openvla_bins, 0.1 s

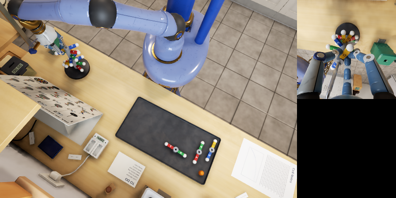R -426 -239 906, 13 32 94, -55 -77 34, 12, tips 0 -20 147, 7 8 144, -7 8 144. Base. Camera 961, 6 -38 -92

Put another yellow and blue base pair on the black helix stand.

128 128 128 128 128 128 30 128 126 128 131 129 128 126 129 128 128 128 128
